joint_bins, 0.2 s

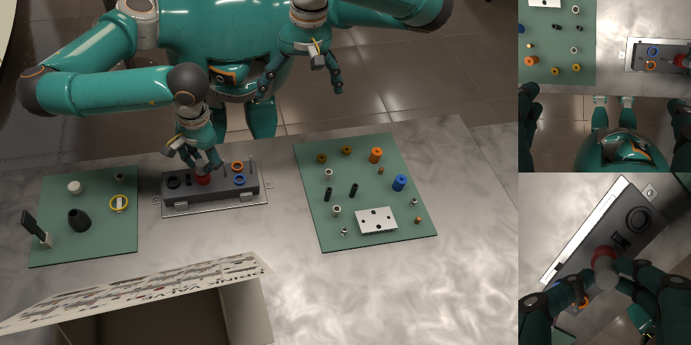R joints 116 61 -61 109 105 -103 -147, 453 -122 116, -3 -2 -100, -71 -70 3, 18, tips 0 -18 145, 12 17 147, -12 17 147. L joints 138 55 -61 92 -61 115 -12, 431 86 289, 0 0 -100, 0 -100 0, 126, tips 0 75 145, 12 -74 147, -12 -74 147. Torso joints 380. Base. Camera 979 -81 821, -56 9 -82, 16 99 1

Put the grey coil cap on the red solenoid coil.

127 128 128 129 127 129 128 7 128 128 128 128 128 128 128 128 128 128 128 128 128 128 128 128 255 128 128 128 128 128 128 128 128 128 128 128 128 128
